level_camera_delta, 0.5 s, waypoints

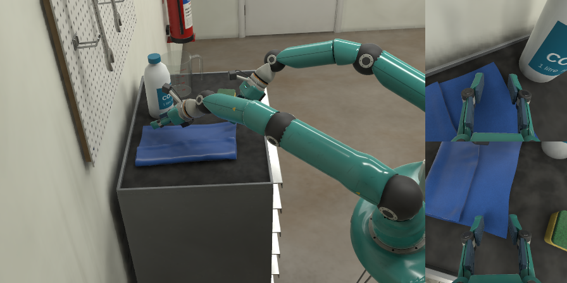R 10 938 1393, -64 75 -18, -26 0 96, 42. L -230 939 1381, -73 54 42, 50 -1 87, 42. Camera 1945, -3 60 80, 100 6 0

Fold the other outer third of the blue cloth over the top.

R500522500501501499500 L496523502500500503500
